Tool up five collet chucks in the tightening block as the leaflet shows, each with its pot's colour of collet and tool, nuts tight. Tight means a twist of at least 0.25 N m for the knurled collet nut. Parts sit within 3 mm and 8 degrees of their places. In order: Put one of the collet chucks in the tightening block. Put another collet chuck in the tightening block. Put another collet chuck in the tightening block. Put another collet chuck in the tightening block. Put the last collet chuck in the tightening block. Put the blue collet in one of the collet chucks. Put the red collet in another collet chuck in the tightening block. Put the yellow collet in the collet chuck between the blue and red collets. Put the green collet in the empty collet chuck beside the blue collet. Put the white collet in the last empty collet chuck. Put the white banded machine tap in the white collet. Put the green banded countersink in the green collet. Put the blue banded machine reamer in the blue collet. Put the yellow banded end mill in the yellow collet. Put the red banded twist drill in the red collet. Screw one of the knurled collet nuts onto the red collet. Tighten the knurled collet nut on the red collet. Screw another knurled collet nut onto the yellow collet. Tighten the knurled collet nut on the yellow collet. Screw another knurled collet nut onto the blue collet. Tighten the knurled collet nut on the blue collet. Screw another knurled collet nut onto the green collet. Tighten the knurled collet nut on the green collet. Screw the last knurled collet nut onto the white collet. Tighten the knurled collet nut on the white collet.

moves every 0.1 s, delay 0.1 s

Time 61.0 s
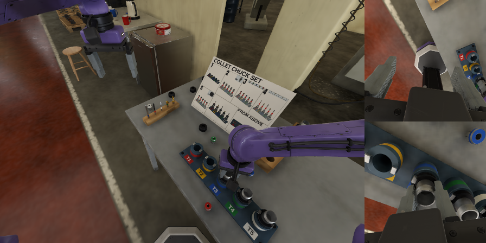C548 R540631301499600499596501473031e612544275 L449562357500600498600500500094e425513277 E500549

R501504501
R500499501
hold
hold
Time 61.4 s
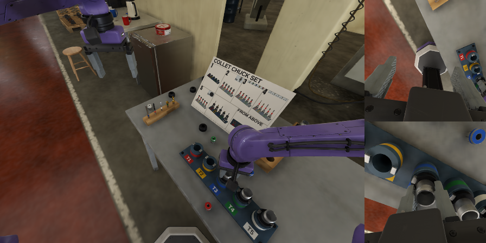C548 R540631301499600499596501473031e612544275 L449562357500600498600500500094e425513277 E500549

hold
hold
hold
R500500501500500500521
R501500501
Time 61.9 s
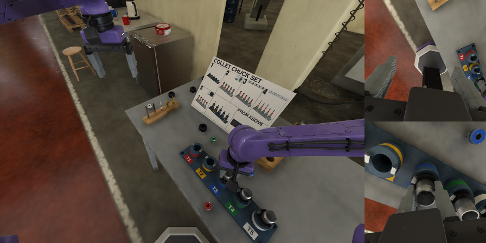C548 R540631301499600499596501473031e612544275 L449562357500600498600500500094e424513277 E500549

hold
hold
hold
R500497499
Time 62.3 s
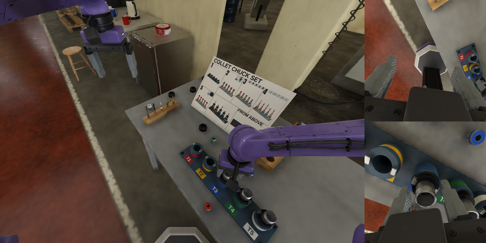C548 R540631301499600499596501473052e612544275 L449562357500600498600500500094e424513276 E500549

R499491499
R499482499
R500472500
R506464501501498499500e509492481
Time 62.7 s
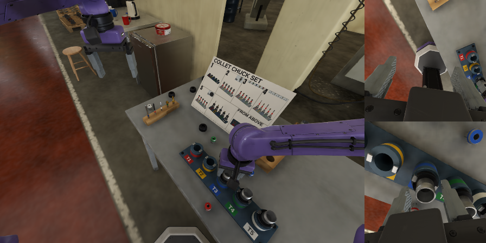C548 R540629301499600499596501473052e612543274 L449562357500600498600500500094e424513276 E500549

R515458504501495499500
R530465508500491499500
R544476514500487500500
R555489517499484500500
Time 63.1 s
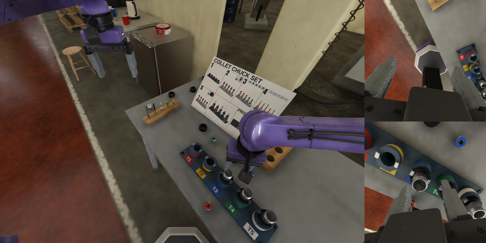C548 R545616302499600500598501478052e616541266 L449562357500600498600500500094e425513277 E500549

R560496520500482500500
R562499520500482499500e526545466
R562500519500481499500
R562500519500481499500
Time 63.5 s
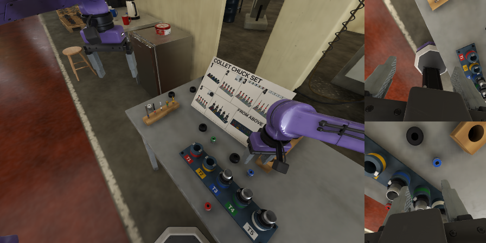C548 R563614308498600500600502497052e625553254 L449562357500600498600500500094e424513277 E500549

R562501519499481499500
R561502521500481498500
R560503523500481498503
R558503527500481498500
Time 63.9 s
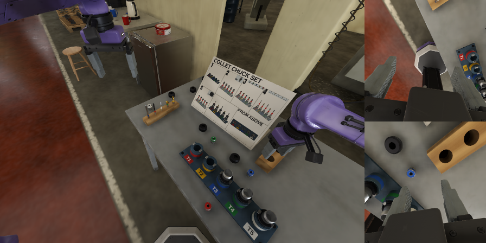C548 R582614314499600499599502517052e630565246 L449562357500600498600500500094e424513277 E500549

R557503530500481499495
R555503534500481499500
R552502538500481499500
R551503541500480499500
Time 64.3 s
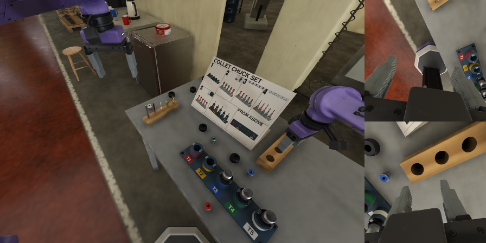C548 R599615323499600499593501536050e630568244 L449562357500600498600500500094e424513277 E500549

R550503542500480499500
R549504543501481499500
R547503542501481499503
R544502539501483499500
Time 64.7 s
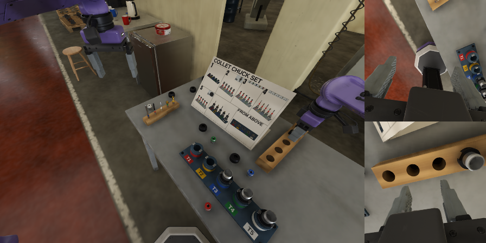C548 R614616335499600498584502555053e628561251 L449562357500600498600500500094e424513276 E500549

R539501535501484499495e488492529
R533501529501487499500
R528501524501489499500
R522501519501491499500
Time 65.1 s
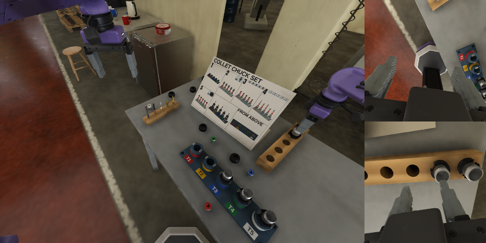C548 R626616346499600498574502568048e625558261 L449562357500600498600500500094e424513276 E500549

R517501515501493499500
R511501510
R506500505
hold
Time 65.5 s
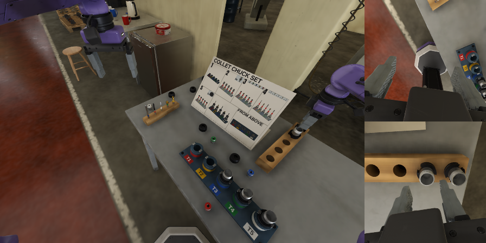C548 R632616350500600499568501573048e622557266 L449562357500600498600500500094e424513276 E500549

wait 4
R500501500
hold
hold
hold
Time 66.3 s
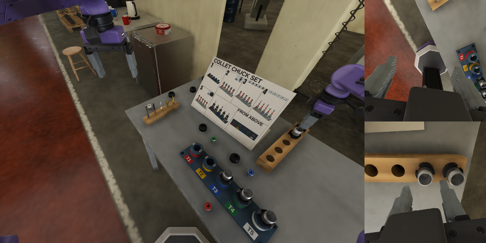C548 R632617350500600499568500573048e622557266 L449562357500600498600500500094e424513276 E500549

R500503500
R500508499500500500503
R501515499
R501522499500500500496
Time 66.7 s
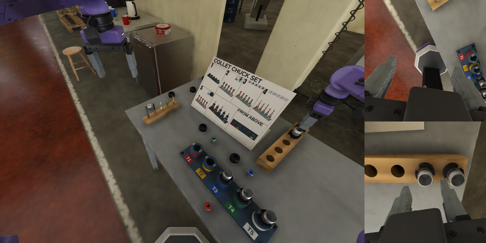C548 R632618350500600499568501573051e622557266 L449562357500600498600500500094e424513277 E500549

R501526500
R500528500
R500526500
R500522499
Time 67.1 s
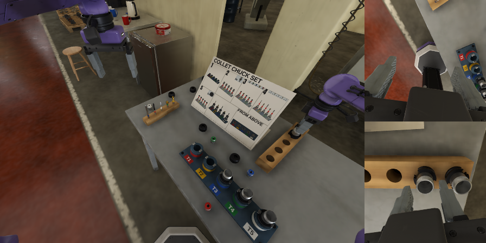C548 R632626350500600499568501573046e622559267 L449562357500600498600500500094e424513276 E500549

R500517499
R500512499500500500500
R500508500
hold
